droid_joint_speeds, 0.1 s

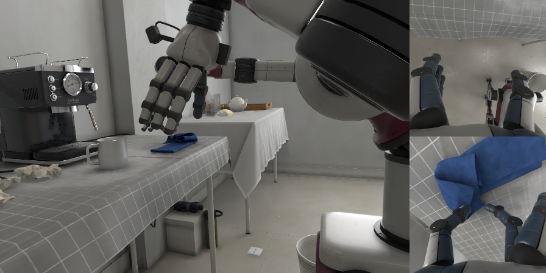R joints 133 16 91 54 -87 -96 -30, 807 -140 814, -1 0 -100, 37 93 -1, 26, tips 0 -23 145, 23 103 129, 0 21 147, -23 101 131. L joints 169 95 85 141 102 102 -43, 479 380 910, 34 0 -94, 0 -100 0, 126, tips 0 76 145, 23 -74 147, 0 -74 147, -23 -74 147. Torso joints 14. Camera 245 823 948, 39 -91 -16, -92 -39 -5

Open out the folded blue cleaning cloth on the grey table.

[-0.01, -0.14, -0.06, -0.36, 0.03, 0.05, -0.92, 0.79, 0.000, 0.000, 0.000, 0.000, 0.000, 0.000, 0.000, 0.000, 0.000, 0.000, 0.000, 0.000, 0.00, -0.01, 0.00, 0.00, 0.00, 0.00, 0.01, 0.00, 0.000, 0.000, 0.000, 0.000, 0.000, 0.000, 0.000, 0.000, 0.000, 0.000, 0.000, 0.000, 0.000]
